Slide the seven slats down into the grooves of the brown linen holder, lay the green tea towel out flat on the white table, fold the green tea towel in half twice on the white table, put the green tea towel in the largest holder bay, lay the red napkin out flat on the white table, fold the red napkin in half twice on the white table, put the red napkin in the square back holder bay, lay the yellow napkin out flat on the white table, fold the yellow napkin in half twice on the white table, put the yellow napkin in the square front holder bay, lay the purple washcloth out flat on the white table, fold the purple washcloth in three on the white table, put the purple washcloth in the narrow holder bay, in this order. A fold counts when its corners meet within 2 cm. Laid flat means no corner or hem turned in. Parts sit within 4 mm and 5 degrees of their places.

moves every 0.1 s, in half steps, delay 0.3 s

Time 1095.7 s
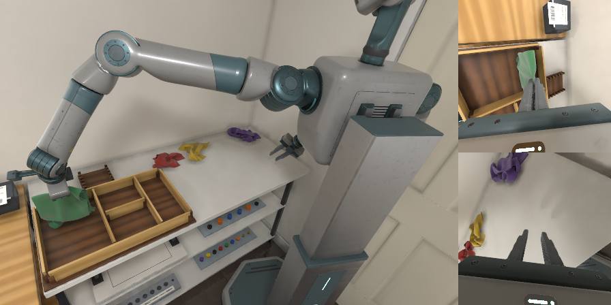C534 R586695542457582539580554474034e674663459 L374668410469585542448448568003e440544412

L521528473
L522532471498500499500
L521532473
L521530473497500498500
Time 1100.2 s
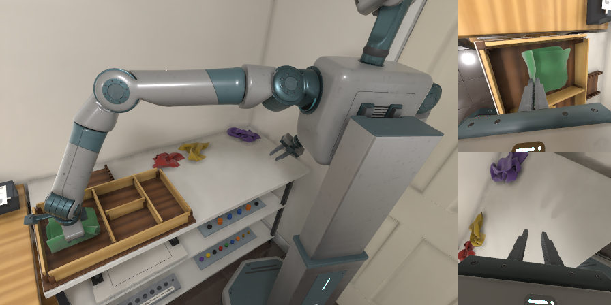C534 R586695542457582539580554474034e674663459 L389694390474591533445459572003e441562399

L481448531
L480448530
L480448530502500501500
L481448528
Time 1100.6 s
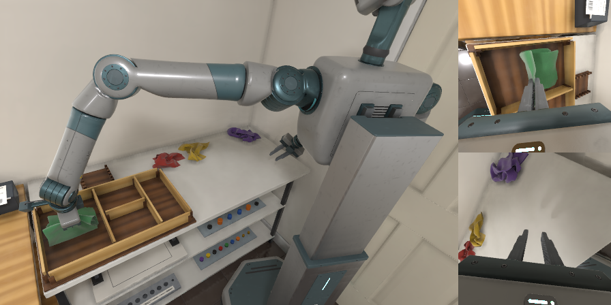C534 R586695542457582539580554474034e674663459 L385686395474590534445457572003e440555403

L483448529
L481446528
L481446528
L482446527
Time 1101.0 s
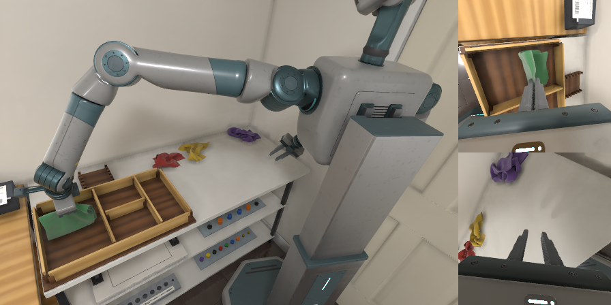C534 R586695542457582539580554474034e674663459 L382678400473590534445457571003e440549408

L483446525
L486444522
L487442520
L488440519498500499500
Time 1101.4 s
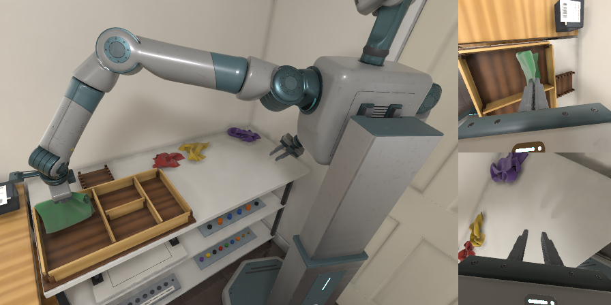C534 R586695542457582539580554474034e674663459 L378669405473590534445457571003e440543413

L488440519
L488440519497500498500
L489442517497502498500
L489442514496504499500
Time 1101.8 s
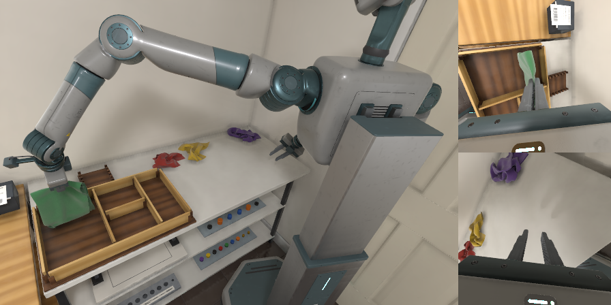C534 R586695542457582539580554474034e674663459 L375661408473590534445457571003e440537418

L493442512493510500500
L496440509490516500500
L498440503487522500500
L502442501484528501500
